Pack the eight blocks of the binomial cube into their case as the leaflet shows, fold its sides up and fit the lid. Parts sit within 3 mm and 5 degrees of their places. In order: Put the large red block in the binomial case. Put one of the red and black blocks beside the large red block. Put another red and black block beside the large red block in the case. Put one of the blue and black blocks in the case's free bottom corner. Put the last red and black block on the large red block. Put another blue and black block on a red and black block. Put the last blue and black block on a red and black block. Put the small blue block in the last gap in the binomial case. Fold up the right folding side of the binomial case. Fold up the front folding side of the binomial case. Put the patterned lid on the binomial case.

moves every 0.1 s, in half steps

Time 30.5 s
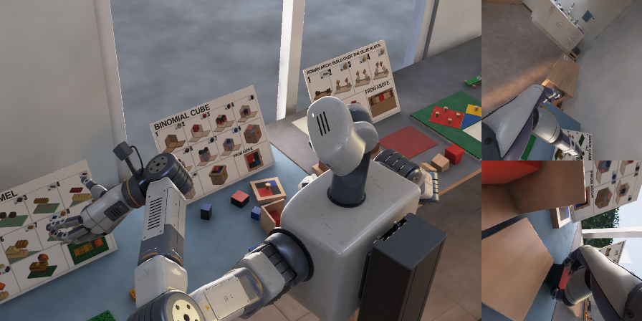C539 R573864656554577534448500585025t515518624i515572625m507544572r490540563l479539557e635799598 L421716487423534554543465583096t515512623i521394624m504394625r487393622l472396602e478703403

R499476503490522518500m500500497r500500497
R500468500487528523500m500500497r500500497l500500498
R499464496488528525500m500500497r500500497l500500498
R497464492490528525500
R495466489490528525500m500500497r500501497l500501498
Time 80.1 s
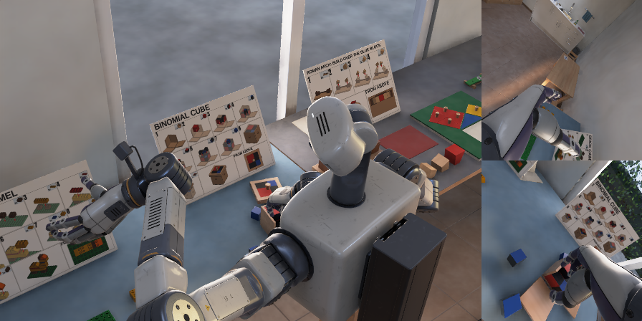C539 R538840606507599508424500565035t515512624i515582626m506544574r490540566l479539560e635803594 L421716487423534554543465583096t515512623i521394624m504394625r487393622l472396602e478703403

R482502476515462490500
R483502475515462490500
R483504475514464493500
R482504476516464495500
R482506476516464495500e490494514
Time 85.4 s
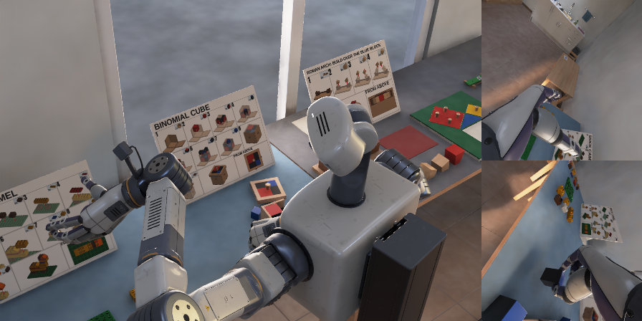C539 R521853591486588545404499471014t515524624i515564626m506544568r491540559l479539554e629800602 L421716487423534554543465583096t515512623i521394624m504394625r487393622l472396602e478703403

R519470521471530493500
R520474523471530493500m500500497l500501498
R519476526471528495500m500500497r499501498
R522478526472528497500
R522480526471530500500
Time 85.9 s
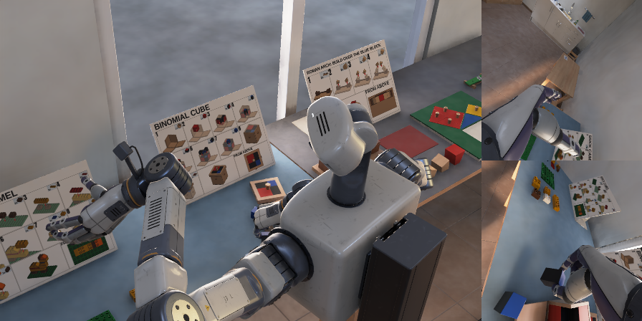C539 R527847596499597523400500496014t515524624i515564626m506544563r490541556l478541552e632794606 L421716487423534554543465583096t515512623i521394624m504394625r487393622l472396602e478703403

R525482527471530500500m500501499r500502499l500501499
R525482527472530502500
R526484528471530503500
R526484528472528504500
R527486530473528506500
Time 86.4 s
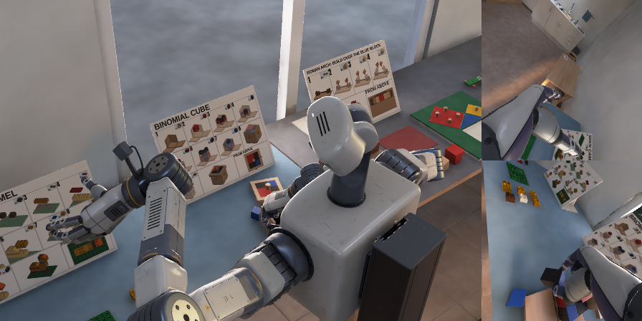C539 R533843602500600497403500522015t515525624i515564626m506545562r490543556l478542551e639785607 L421716487423534554543465583096t515512623i521394624m504394625r487393622l472396602e478703403

R529488529472530509500
R529490529473530510500
R529490529473528510500
R529492529474528512500
R530494531474530515500
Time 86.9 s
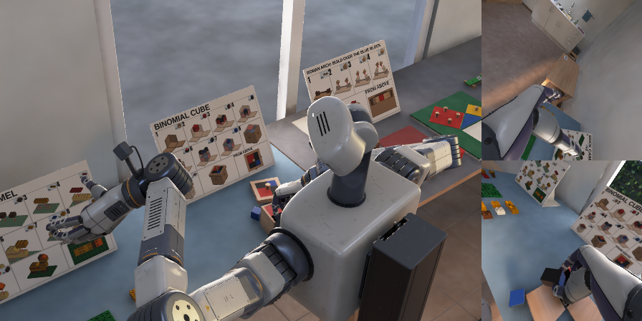C539 R540840608487596475411500546015t515525624i515564626m506545562r490543556l478542551e648773607 L421716487423534554543465583096t515512623i521394624m504394625r487393622l472396602e478703403

R530496531474530515500
R530498531477528515500
R530500531478528517500
R530504531479530519500
R527508530477530520500
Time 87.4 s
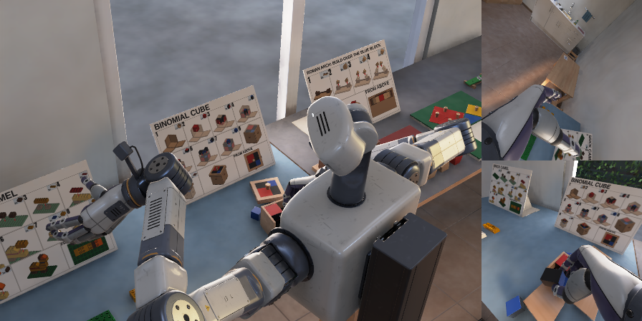C539 R547839616465586462427500568015t515525624i515564626m506545562r490543556l478542551e654761607 L421716487423534554543465583096t515512623i521394624m504394625r487393622l472396602e478703403

R523516528480528520500
R518524527481530522500
R509532521482530524500
R502534513484530523500
R496532508487524520500
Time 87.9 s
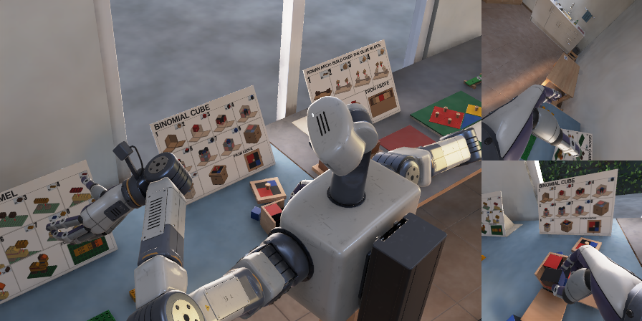C539 R549845621440569461446501584015t515525624i515564626m506545562r490543556l478542551e658768600 L421716487423534554543465583096t515512623i521394624m504394625r487393622l472396602e478703403

R494526502492516513500
R493516500497508507500
R496506501
hold
hold
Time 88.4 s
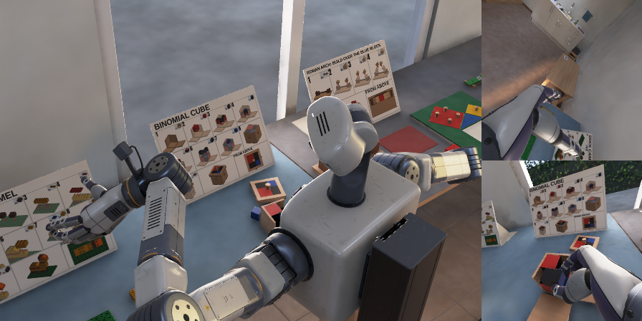C539 R548848622432564464453500588015t515525624i515564626m506545562r490543556l478542551e659776595 L421716487423534554543465583096t515512623i521394624m504394625r487393622l472396602e478703403

hold
R497506499
R494510502498500501500
R492512503
R492512503499500503500
R496512501
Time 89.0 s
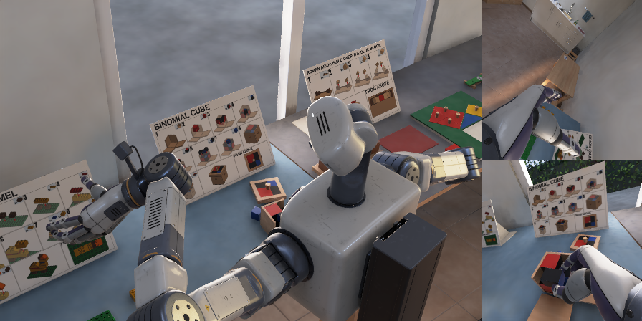C539 R546850622432563463453501588015t515525624i515564626m506545562r490543556l478542551e657778596 L421716487423534554543465583096t515512623i521394624m504394625r487393622l472396602e478703403

R496508501
hold
R498502501
R500502500
R500502500498500501500
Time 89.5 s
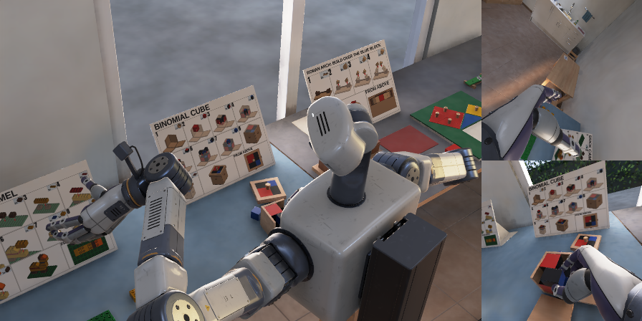C539 R546851622431563463453500588015t515525624i515564626m506545562r490543556l478542551e656779597 L421716487423534554543465583096t515512623i521394624m504394625r487393622l472396602e478703403

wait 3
R500502500t500509498i501491498
R500504500t499500500i500499500
Rt500498500i500502500
R503502501t500496500i500504500
R508498504t500495500i500508500m500500502r500499502l500499501
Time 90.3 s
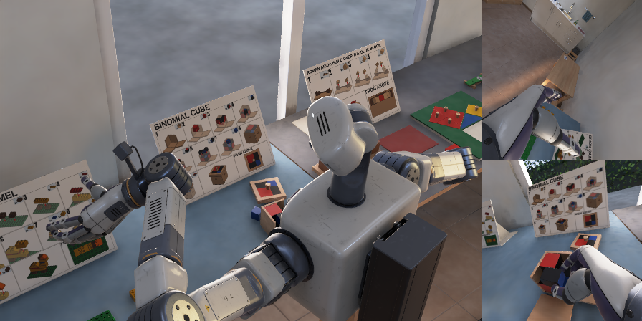C539 R546852622431562463453501588019t515522624i515566626m506545562r490543556l478542551e656778597 L421716487423534554543465583096t515512623i521394624m504394625r487393622l472396602e478703403

R514494507i500508499m500499507r500497503l501497503
R518494510t500501500i500504500m500498508r500498506l501498505
R519496511t500502500m500499508r500499504
R513498508i500499500m500500505r500500503
Rm500500502r500500502l500501503
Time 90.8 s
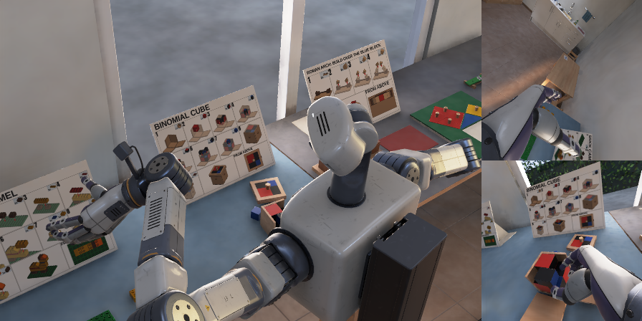C539 R550851625431562463453501588022t515521624i515573626m506543572r490541561l479539556e657773600 L421716487423534554543465583096t515512623i521394624m504394625r487393622l472396602e478703403

Rm500500502r500500502
Rr500500502l500500503
Rr500500502
R497500495502504499500t500511500i500489500r500500503
R499500491504512495500t501508499i501492499r500500501
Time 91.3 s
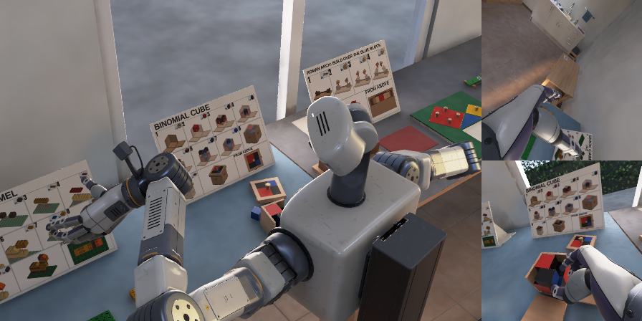C539 R549851624431563464454500589015t515525625i515568626m506543574r490541565l478539559e657774598 L421716487423534554543465583096t515512623i521394624m504394625r487393622l472396602e478703403

R505500489505520489500t500504500i500496500r500500501
R511498491506526487500t500504500i500496500e520604360
R511500491506530487500t500502500e496608352
R505500489506532484500t500504500
R504502488503532483500t500508498i501491498
